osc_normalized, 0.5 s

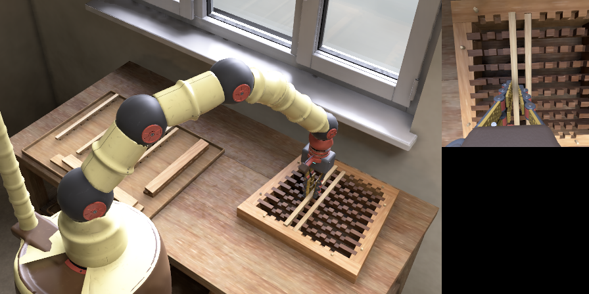R 671 -293 64, 0 0 -100, -3 -100 0, 13. Base. Camera -485 -761 1388, 59 43 -68, 58 -81 0

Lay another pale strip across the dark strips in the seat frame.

[0.003, 0.004, 0.001, 0.000, 0.000, 0.000, 0.57, 0.000, 0.000, 0.000]
